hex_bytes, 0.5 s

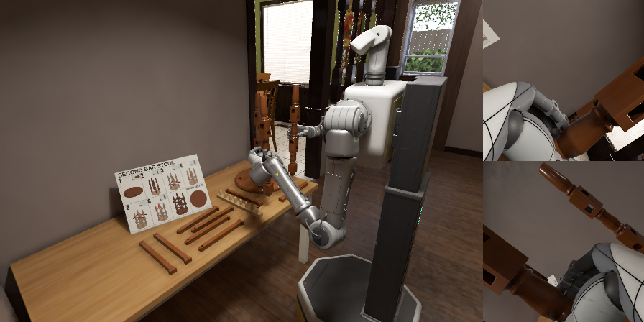R 274 480 1505, -62 0 -78, -78 0 62, 31, tips 14 25 133, 25 71 135, 7 72 135, -12 74 131. L 97 487 1272, 62 0 79, 79 0 -62, 28, tips 15 -26 134, 25 -70 135, 6 -71 135, -12 -74 131. Base. Camera 1411, -2 39 92, 100 4 0

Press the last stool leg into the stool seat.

7FF7FF7FC800800800D84800800800800800800800800800800800800801801804800800800DEC7F37FF80080080080080080080080080080087941C850
